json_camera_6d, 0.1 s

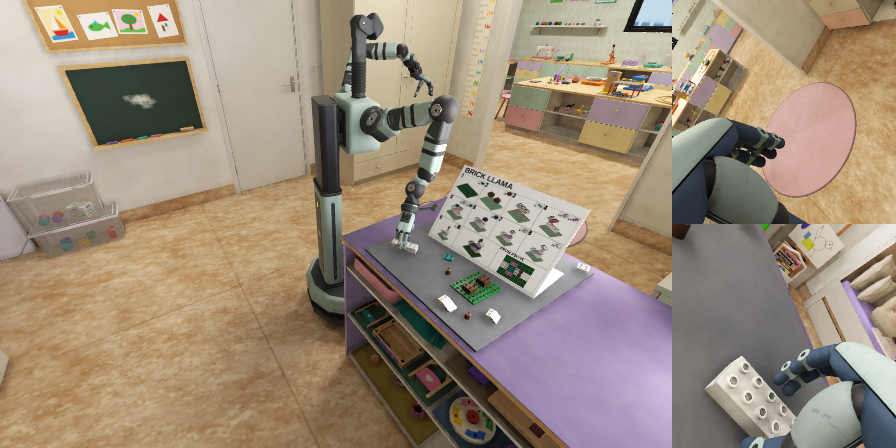R 261 71 1189, 3 84 55, -49 49 -72, 48, tips 13 9 104, 20 69 105, 6 69 105, -9 33 55. L 485 -717 1750, 3 84 55, -96 17 -22, 81, tips 13 10 103, 18 -89 104, 3 -89 105, -11 -90 102. Base. Camera 752, -3 -84 -55
{"right": {"position": [0.261, 0.071, 1.189], "rotation": [0.872, 0.249, -0.421, -0.488, 0.490, -0.722], "gripper": 0.048, "thumb": [0.013, 0.009, 0.104], "index": [0.020, 0.069, 0.105], "middle": [0.006, 0.069, 0.105], "ring": [-0.009, 0.033, 0.055]}, "left": {"position": [0.485, -0.717, 1.750], "rotation": [0.275, 0.521, -0.808, -0.961, 0.172, -0.216], "gripper": 0.081, "thumb": [0.013, 0.010, 0.103], "index": [0.018, -0.089, 0.104], "middle": [0.003, -0.089, 0.105], "ring": [-0.011, -0.090, 0.102]}, "base": [0.000, 0.000, 0.000]}

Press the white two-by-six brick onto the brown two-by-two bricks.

{"right": {"position": [0.261, 0.073, 1.190], "rotation": [0.873, 0.248, -0.420, -0.488, 0.489, -0.723], "gripper": 0.049, "thumb": [0.012, 0.008, 0.104], "index": [0.020, 0.069, 0.105], "middle": [0.006, 0.070, 0.105], "ring": [-0.009, 0.033, 0.055]}, "left": {"position": [0.485, -0.717, 1.750], "rotation": [0.275, 0.521, -0.808, -0.961, 0.172, -0.216], "gripper": 0.081, "thumb": [0.013, 0.010, 0.103], "index": [0.018, -0.089, 0.104], "middle": [0.003, -0.089, 0.105], "ring": [-0.011, -0.090, 0.102]}, "base": [0.000, 0.000, 0.000]}
